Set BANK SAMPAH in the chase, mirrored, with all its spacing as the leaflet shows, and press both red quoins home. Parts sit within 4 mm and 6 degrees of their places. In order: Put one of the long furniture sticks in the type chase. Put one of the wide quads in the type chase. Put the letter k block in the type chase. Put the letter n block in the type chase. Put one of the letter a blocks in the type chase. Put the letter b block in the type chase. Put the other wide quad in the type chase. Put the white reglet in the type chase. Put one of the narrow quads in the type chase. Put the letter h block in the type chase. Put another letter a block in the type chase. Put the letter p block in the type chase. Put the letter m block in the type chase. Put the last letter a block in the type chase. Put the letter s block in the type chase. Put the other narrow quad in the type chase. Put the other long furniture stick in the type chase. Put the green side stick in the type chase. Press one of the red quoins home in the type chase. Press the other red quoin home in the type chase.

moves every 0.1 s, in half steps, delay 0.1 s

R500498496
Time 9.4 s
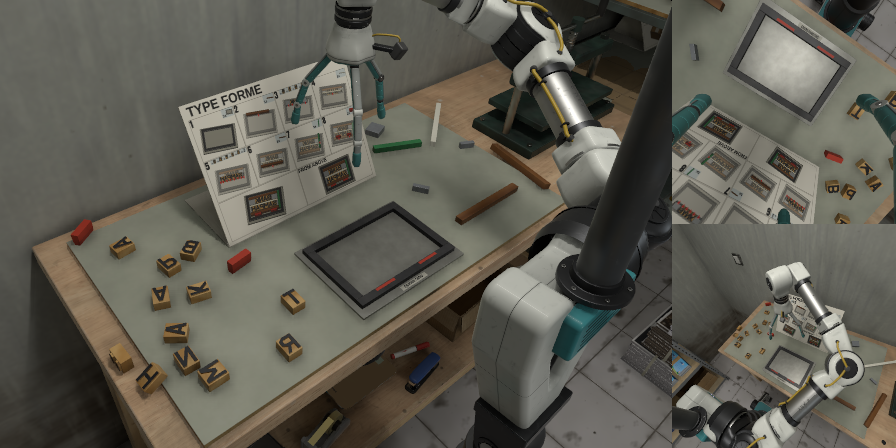C542 R512643471500600501425500434175t500404700i583548700m417548700e593605492

R510502499500496500500t500502501i497498501m503498501e516500503
R524510504500488500500t500510503i487493504m513493504e535496507
R547520514502476500500t500504500i496498500m504498500e563492510
R568530522502466500500t500501498i499500498m501500498e589490512
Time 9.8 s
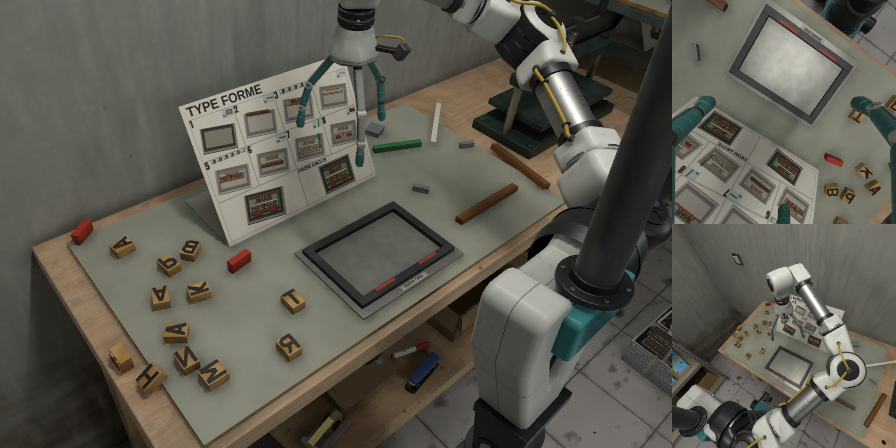C542 R514644472500600501427501431163t500411702i575543702m425543702e594604492

R586538528500460500500t500504498i498499497m502499497e607492512
R592542529500456500500t500504499i498499499m502499499e614500511
R594544529498454500500t500508500i496498500m504498500
R594544529500454500500i495497500m505497500
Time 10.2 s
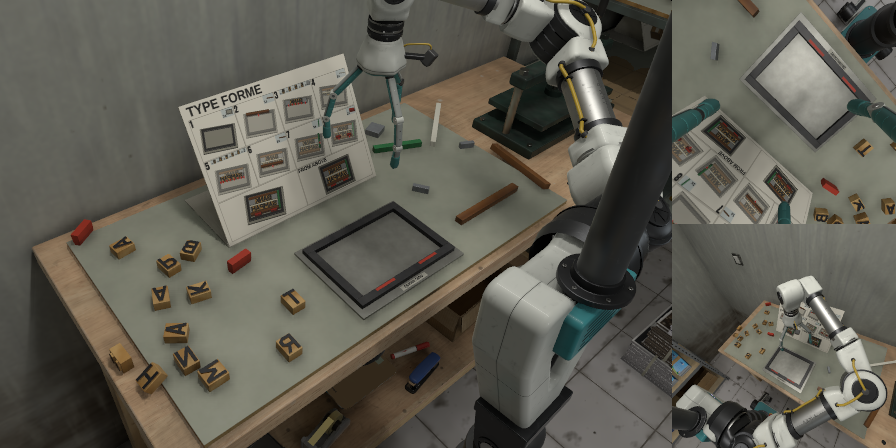C542 R528651477500600501445501416158t500414699i574543699m426543699e610603494

R594542531500454498500t500510500i490494500m510494500
R594542531500454498500t500504501i496497501m504497501
R594542527500454498500t500515501i484491502m516491502
R594542527500454498500t500503500i498499500m502499500e603546494
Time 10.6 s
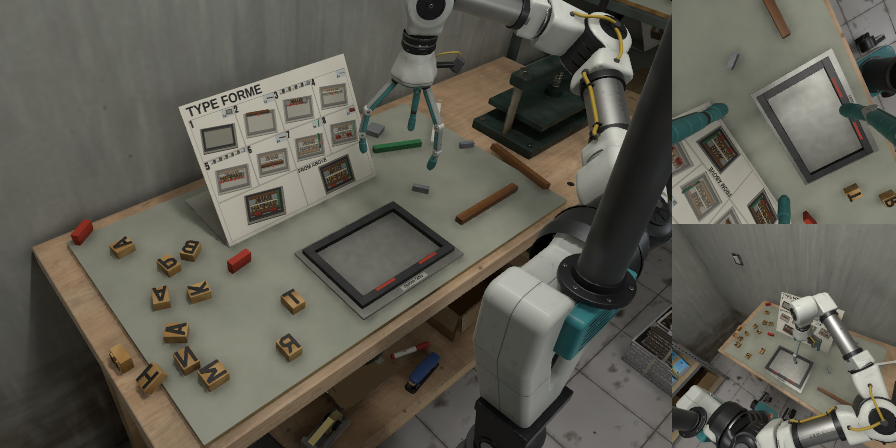C542 R544658482499600501469501405139t500424700i565538700m435538700e627609496

R594542529500454500500t500505499i496498499m504498499
R594542529500454500500t500503499i499499498m501499498
R594542529500454500500t500510499i492495499m508495499
R592542529500454498500t500512500i490494500m510494500
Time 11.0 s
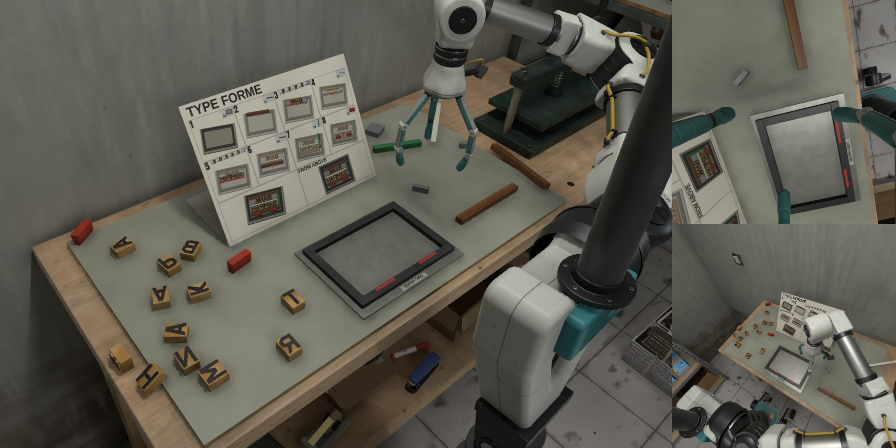C542 R559666487499600501496501400120t500434699i557533699m443533699e644617494

R592540529500454498500t500513500i489494500m511494500
R590540529502454498500t500508500i491495500m509495500
R592542529500454500500t500517499i479488498m521488498
R594542529500454500500t500504500i498499500m502498500
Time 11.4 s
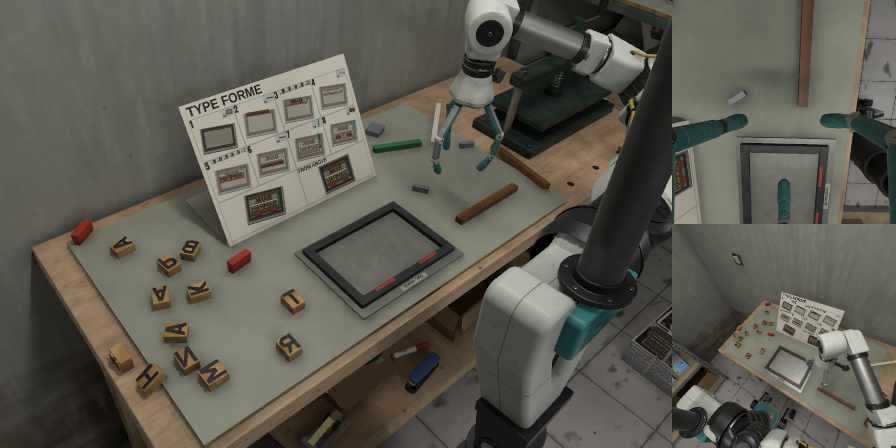C542 R575673492499600501522501402089t500449699i544525699m456525699e659625489

R594544531500454500500t500504501i499499501m501499501
R594544531502454498500t500501501i499500501m501500501
R586540528502458498500t500512499i483490498m517491498
R578534523502462498500t500502500i499499500m502499500
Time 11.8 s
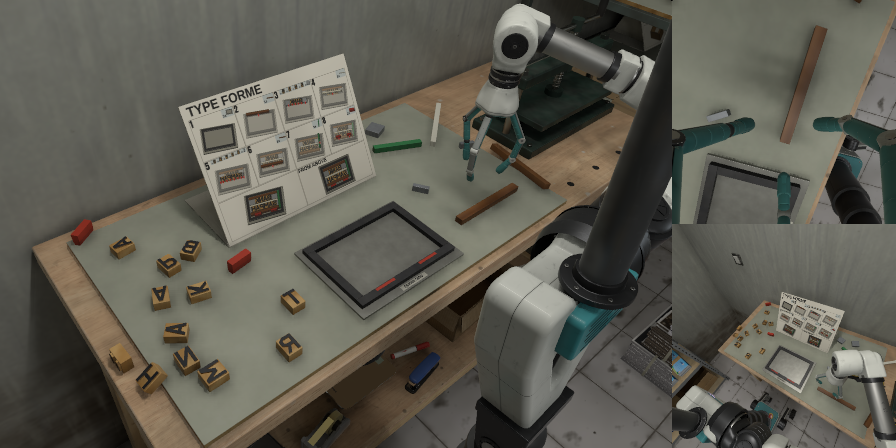C542 R591681498499600500547501412071t500457700i536521700m464521700e674632481

R563526518500470500500t500504500i500500501m500499500
R547520512500476500500i498499500m502499500
R529512507500484500500t500510498i485491497m514492497
R516506503t500501500i499499500m501500500
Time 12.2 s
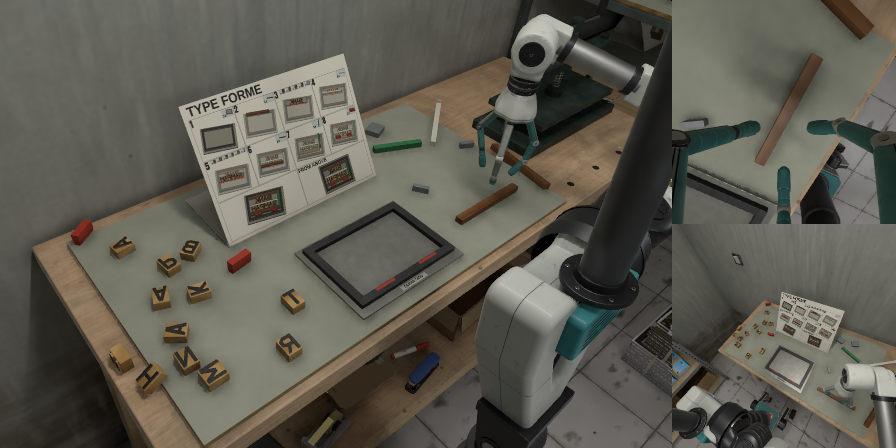C542 R601686501499600500562501421056t500464699i529517699m471517699e683636474

Rt500500501
Rt500498501
Rm498501501
hold
hold
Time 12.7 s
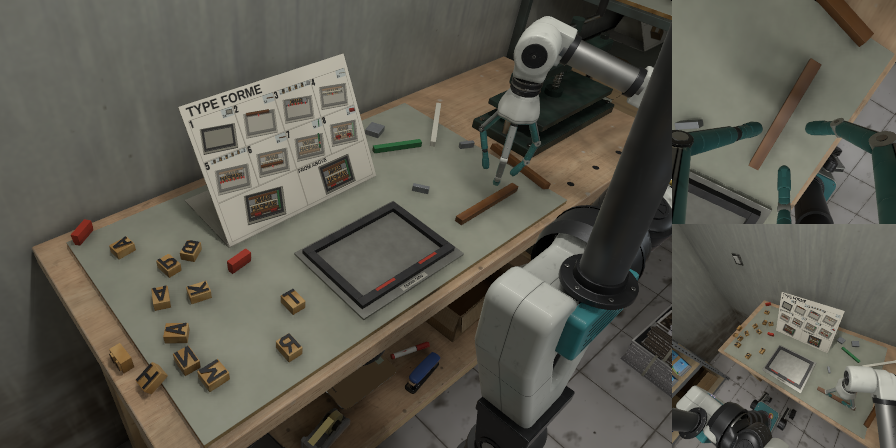C542 R603686502499600500563501423056t500466700i530517700m470517700e684636472

hold
R498494496
R499494494
hold
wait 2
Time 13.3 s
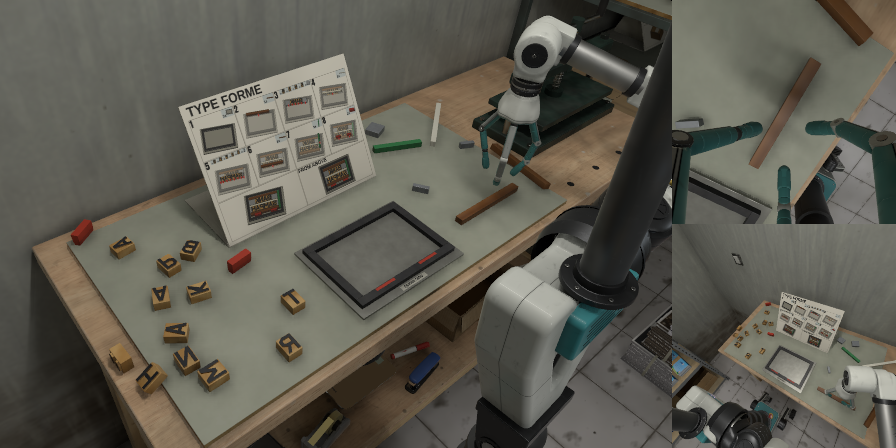C542 R603686501499600500563501423056t500466700i530517700m470517700e684636472

R498508498i499500500
R500524498500500498500t500501500m501499500
R500544498t500505499i493496499m507496499
R502560498t500502500i499499500m502499500
R502568498
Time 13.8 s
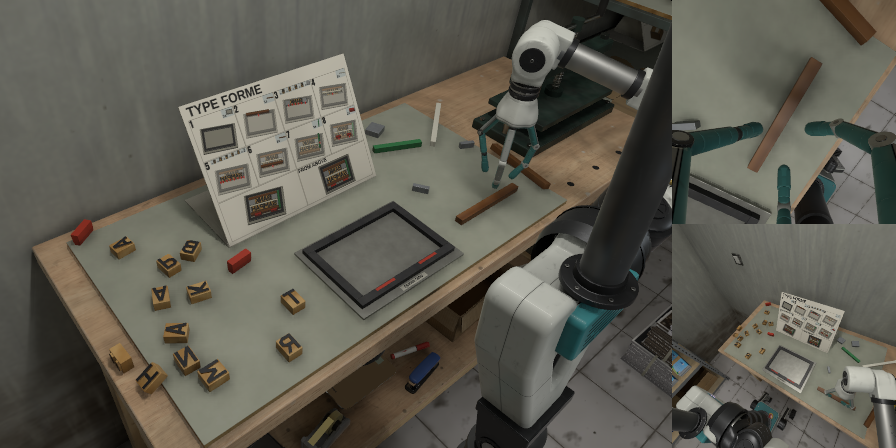C542 R603689501500600500563500423051t500468699i527516699m472516699e684636472

R502570500i502501500
R502564498
R502558498
R500544498
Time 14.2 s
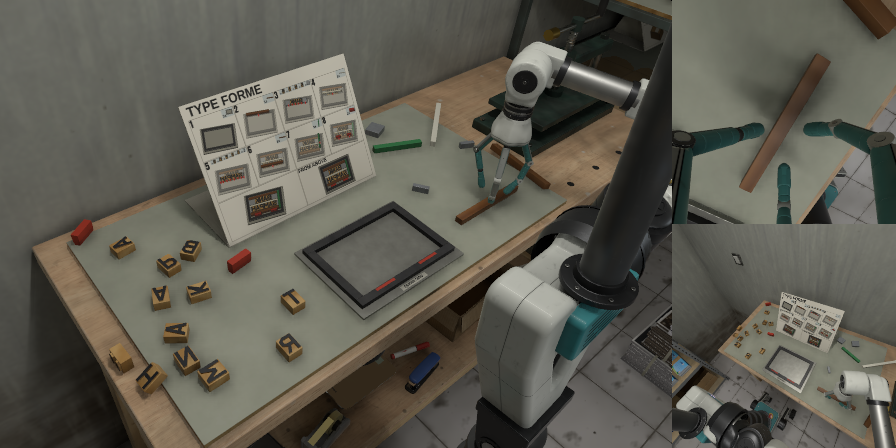C542 R603701502500600500563500423051t500468699i527516699m473516700e685638471

R500532498
R500518498
hold
hold
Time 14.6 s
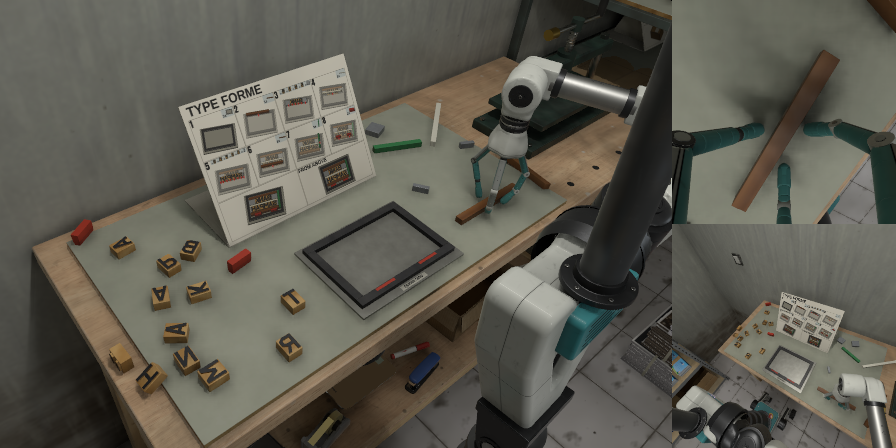C542 R603708502500600500564500423051t500468699i527516699m473516700e686638470

hold
Rt500503500i498499500m502498500
Rt500505500i496498500m504497500
Rt500505500m504497500
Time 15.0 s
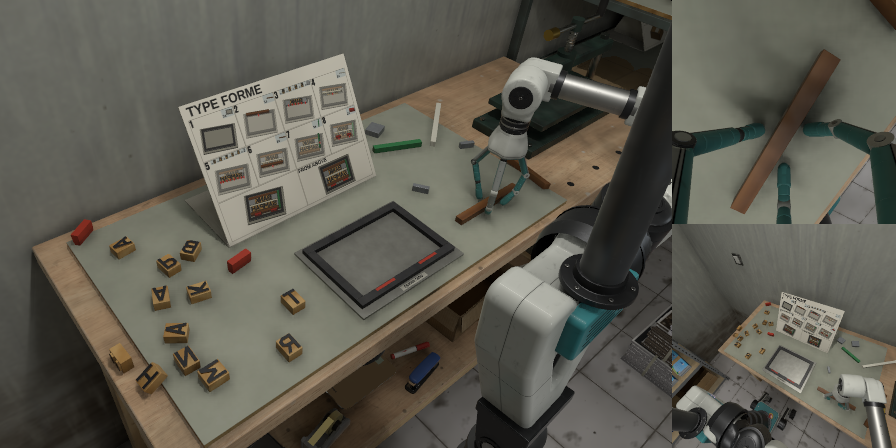C542 R603708502500600500564500423048t500470699i526515699m474515700e686638470

Rt500505500i496498500m505498500
Rt500505500i497498500m505498500
Rt500505500i497498500m505498500
Rt500505500i497498500m504497500
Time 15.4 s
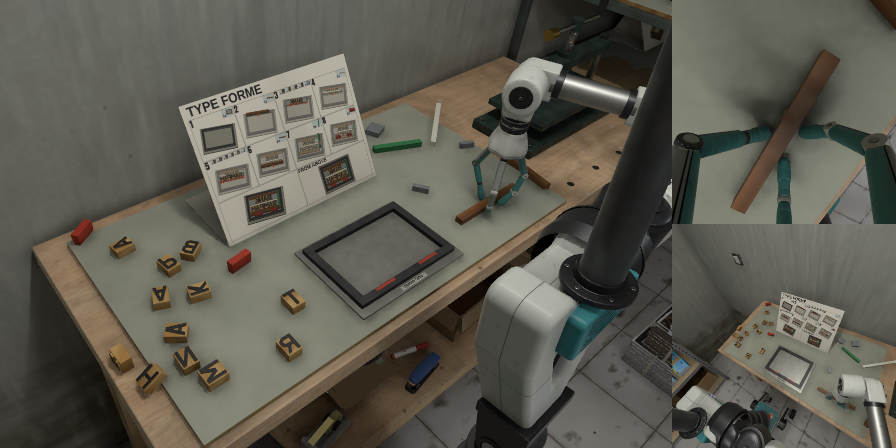C542 R603708502500600500563500423034t500477699i522512699m480512700e686638470

Rt500505500i497498500m504497500
Rt500501500i497498501m504497500
Rt500499500i497498501m500499500
Ri496498500m499500500
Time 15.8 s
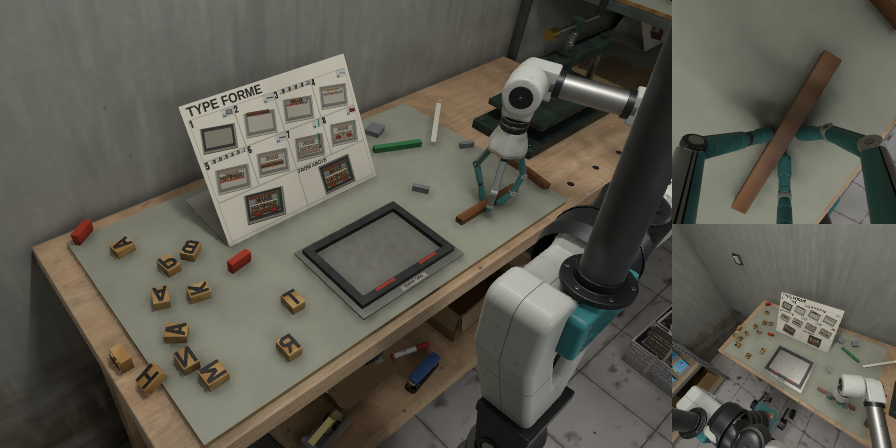C542 R603708502500600500564500423028t500479700i518511700m484510700e686638470

Ri495497500
Ri495497500
Ri495496500
Ri494496499
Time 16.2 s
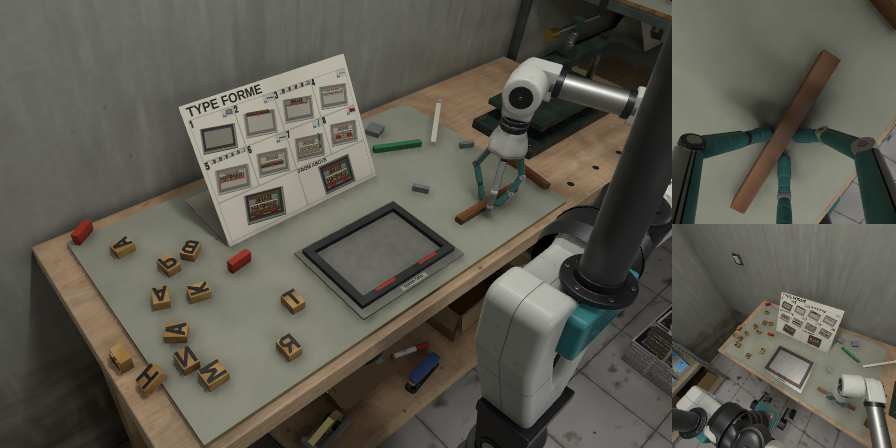C542 R603708502500600500563500423026t500478700i513509700m483510700e686638470

Ri494495499
Rt500506498i495496498m506496498
R498488496t500512496i491493495m512493495
R498472496t500517495i486489493m517490494
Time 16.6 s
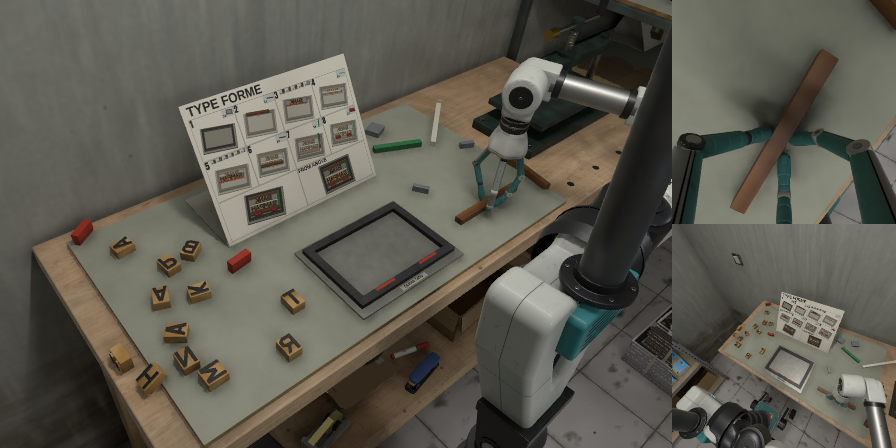C542 R603708502500600500563500423020t500479700i509508700m486509699e686638470

R492450495t500516495i488487493m511491495
R485430493502502500500t500516495i494486496m504492498
R467430485t500514496i495486496m503491498
R442444472i496485496m502491498
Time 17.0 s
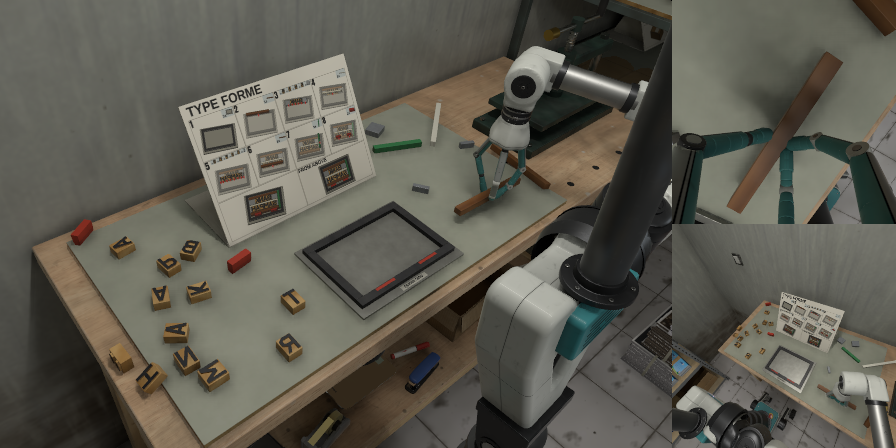C542 R602700502499600501563501422013t500480699i504507698m493507697e685638471

R421466462500500500500
R409484459e439480553
R406494457t500516495i497485496m502491498
R406498457i498484496m501491498e431474550
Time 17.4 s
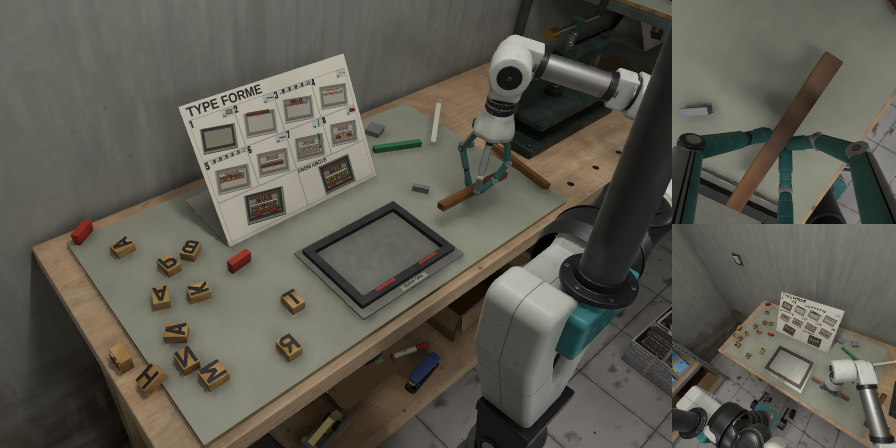C542 R589695496500600501563501422013t500479699i504506698m493506697e677635478

R406498457
R405496459e421476547
R406498457i499485497m500491499
R405496459
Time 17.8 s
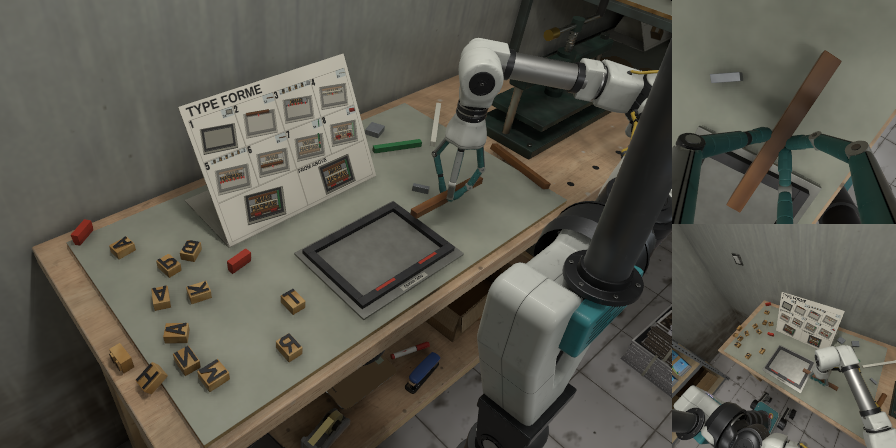C542 R574695490500600501563501422013t500478699i504506698m493506697e664631488

R406496457e412480536
R406496457i499486497m499490499
R406496457
R406500457e405484525
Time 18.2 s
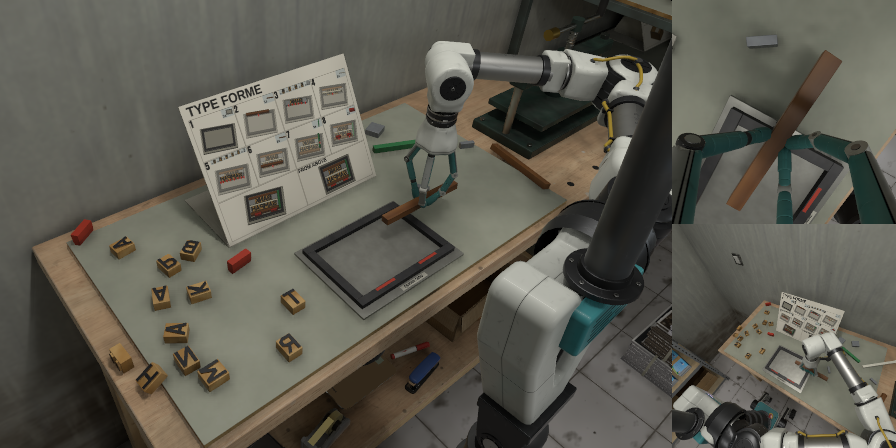C542 R558695483500600501563501422013t500478699i504505698m492505697e648627495

R403498459
R404498457
R404498457500500502500
R406502455
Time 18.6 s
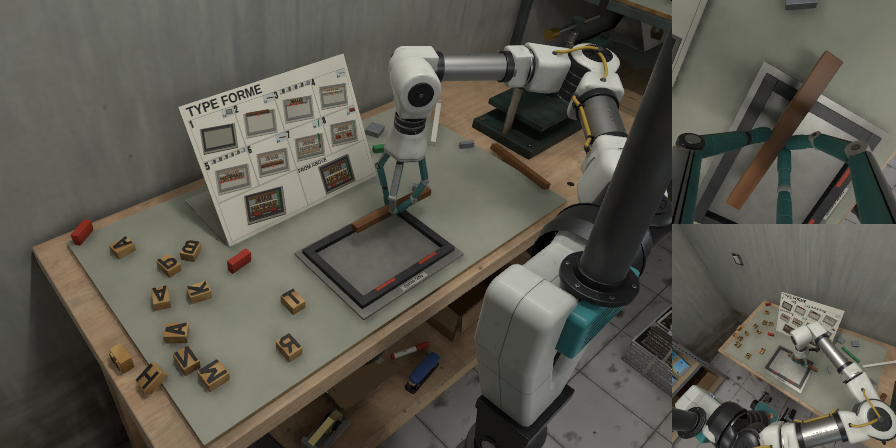C542 R542695477500600501563501422013t500478699i504505698m492505697e630625499

R413510460e409494504
R425516467
R442520474
R456518480
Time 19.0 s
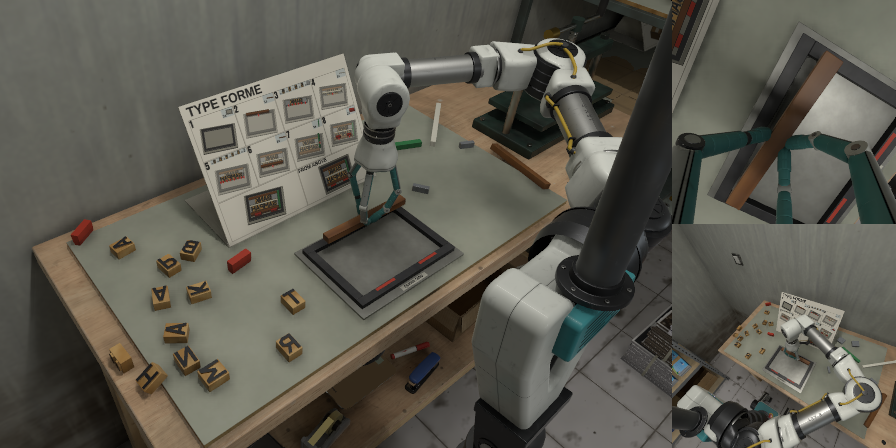C542 R528698471500600500563500422013t500478699i504505698m492505697e613623500

R473514483
hold
R494502495
hold
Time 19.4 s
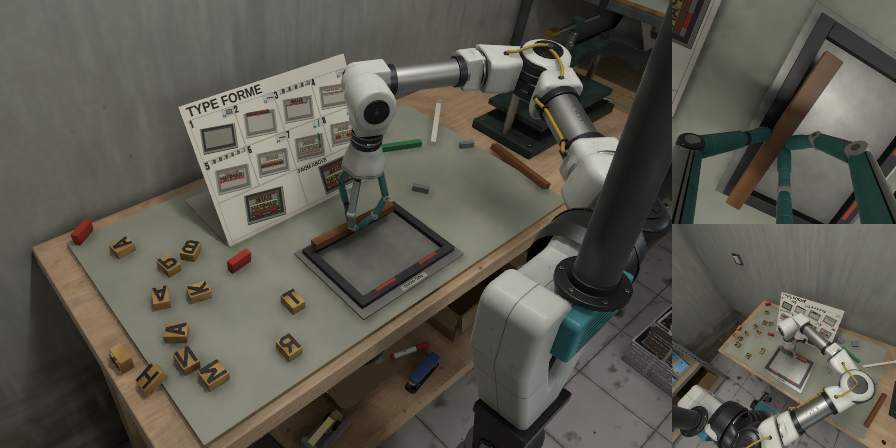C542 R523700469499600500563501422013t500478699i504505698m492505697e607624499

Rt500518494m499490498
hold
hold
R502500496500498500500
R504504496
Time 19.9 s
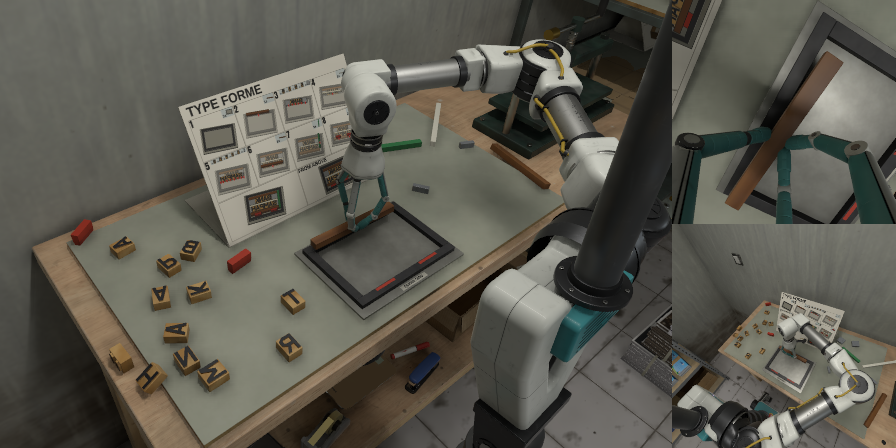C542 R523700469499600500563501422013t500478699i504505698m492505697e607624499

R507510495500496500500
R509514495500496502500
R511516495498494502500
R511518495498494504500
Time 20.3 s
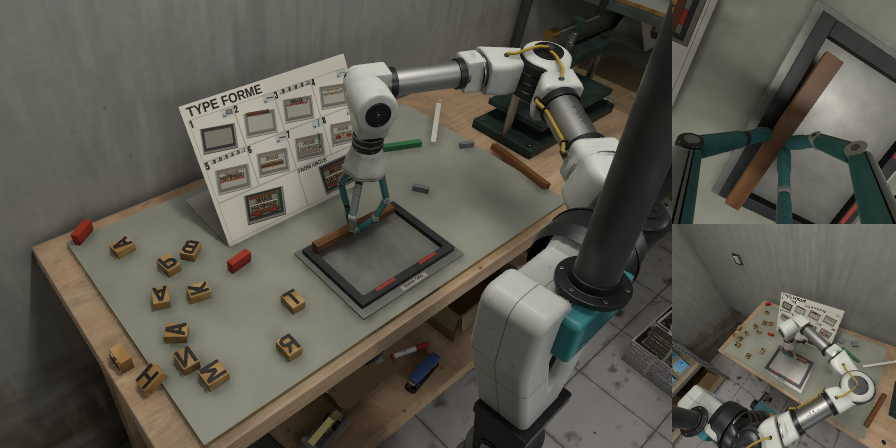C542 R524702468499600500564501423013t500478699i504505698m492505697e608625500

R511518495
R507518495498496502500
R504516496
R500516496
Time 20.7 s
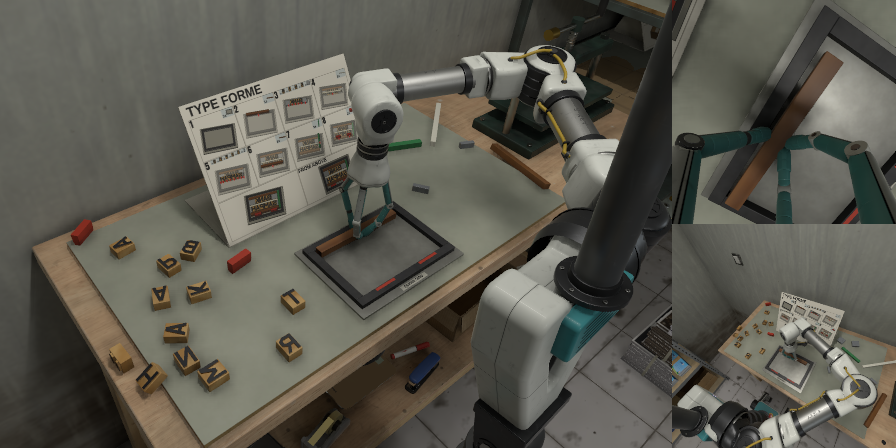C542 R526705468497600499566501425013t500478699i504505698m492505697e611627500

R500518496
R500518498
Rt500516497i490491495m510494496
hold
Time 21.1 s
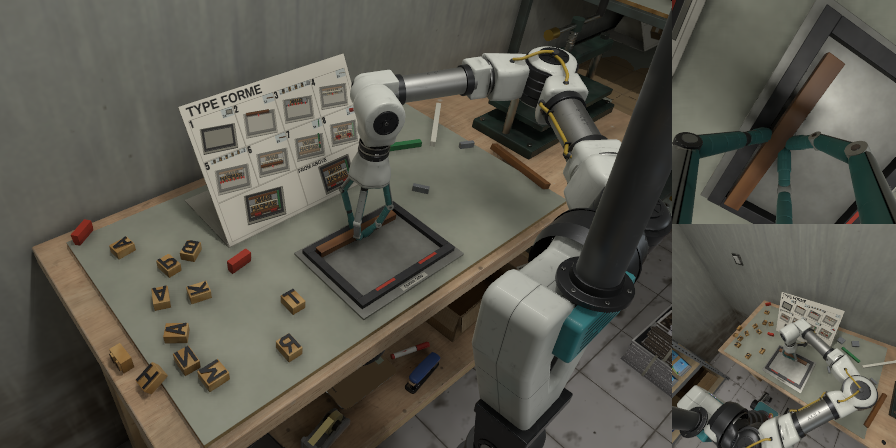C542 R525705468496600499567502426013t500479698i504506698m492505697e611628500

R500518496
hold
hold
R503514494
R503510494
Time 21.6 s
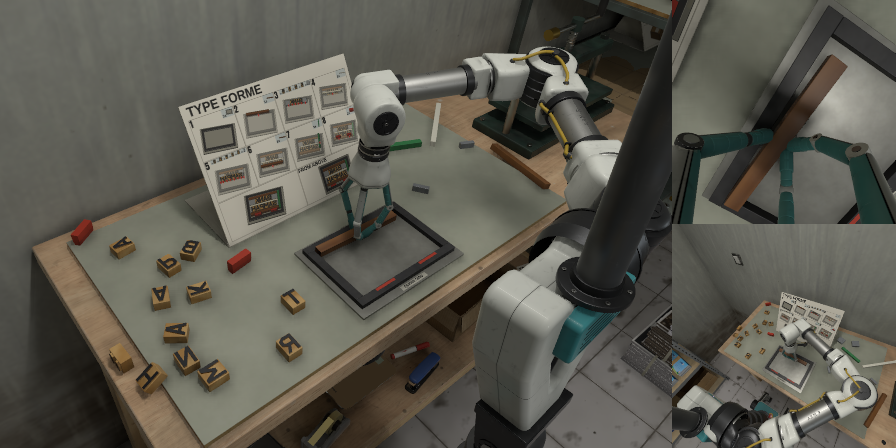C542 R525705469495600500567503425013t500480697i502508698m493508697e611628500

R503506494
R502500496
R500498496498498496500
R498496498498496496500
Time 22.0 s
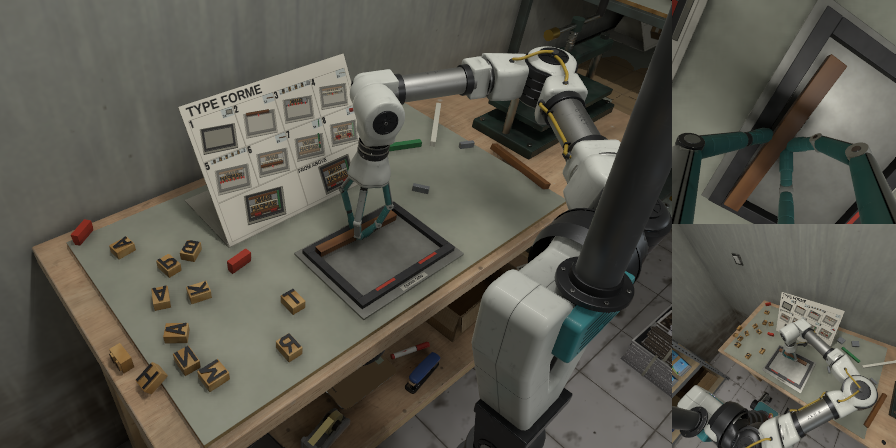C542 R525705468496600499567502426013t500480698i502508698m493507697e611628500

R498496500500496498500
R496496500500496498500
hold
hold
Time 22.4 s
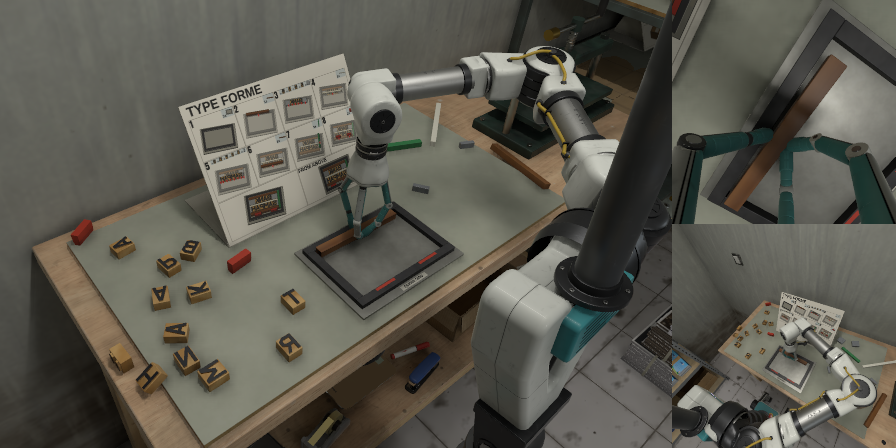C542 R525705469498600499568501427013t500480699i502508698m493507697e610628500

hold
hold
Rt500507498i496494498m504496498
R500498498t500499500i500500501m500500501
Ri501500500m499500500
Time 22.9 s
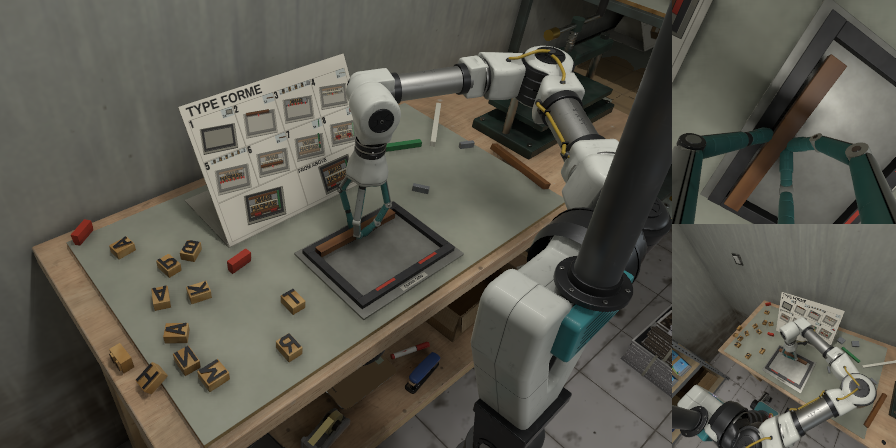C542 R525705469498600499569501427014t500479699i503508698m493508697e609628500

Rt500499500i501501500m499501500
Rt500499500i502501499m498501499
Rt500498500i502501500m498501500
Rt500492500i513505501m489505501
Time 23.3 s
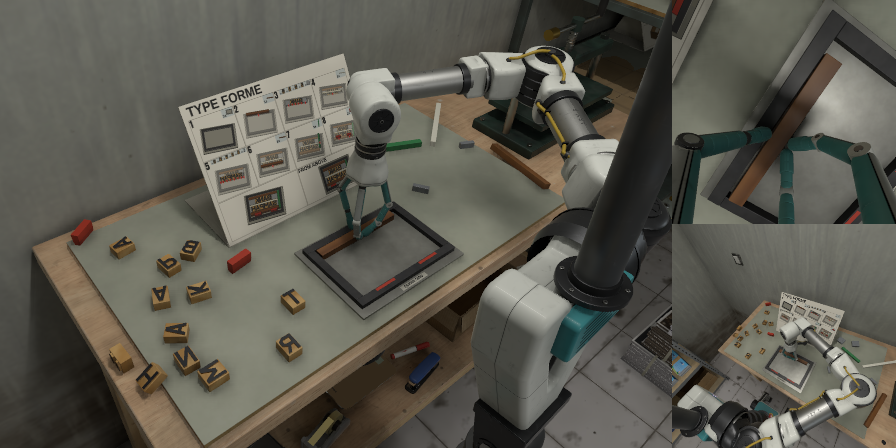C542 R525705469498600499569501427018t500477699i505510698m491509697e610628500

Rt500491500i518506501m486506501
Rt500495500i516504501m488504501
Rt500500501
Rt500502500i504500500m497500501
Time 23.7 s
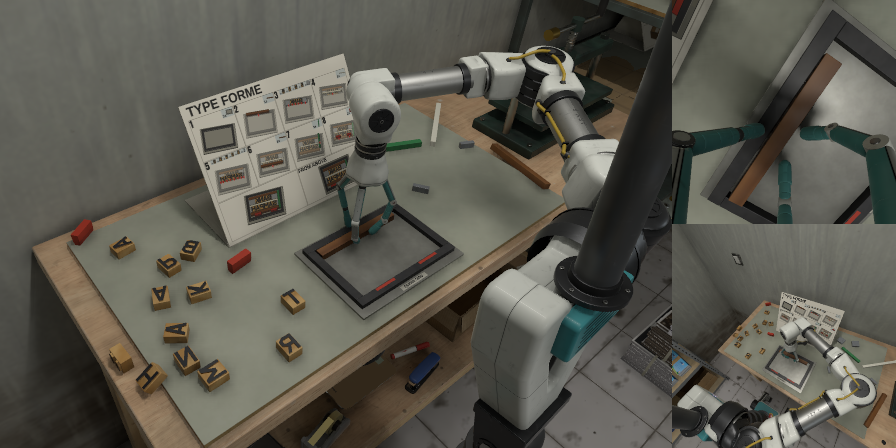C542 R525705469498600499569501427045t500469699i523515699m477514699e610628500

Ri502500500
hold
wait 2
R500480496t500499500i501500500m499501500
R500458498500504500500t500498500i502501500m498502500
